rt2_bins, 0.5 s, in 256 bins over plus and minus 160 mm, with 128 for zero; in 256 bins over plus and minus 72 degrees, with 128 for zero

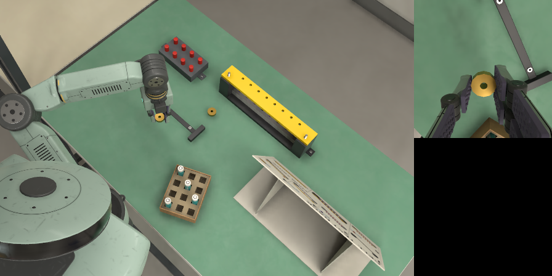R 595 84 113, 0 0 -100, 75 -66 0, 27. Base. Camera 76 -358 1367, 38 20 -90, 52 -85 3

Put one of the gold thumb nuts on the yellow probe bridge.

0 164 46 157 128 128 147 255 128 128 128
